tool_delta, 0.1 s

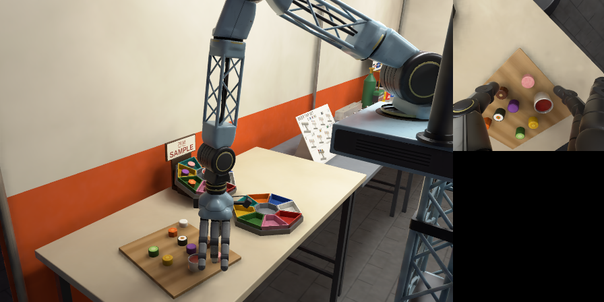R -22 645 950, 0 100 -1, -4 -1 -100, 109, tips 0 -71 176, 30 123 158, 0 61 178, -30 125 157. Camera 717, 0 34 94, 100 -1 0

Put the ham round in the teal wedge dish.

R500499507500500500483t500508499i500502499m500488500r500500500
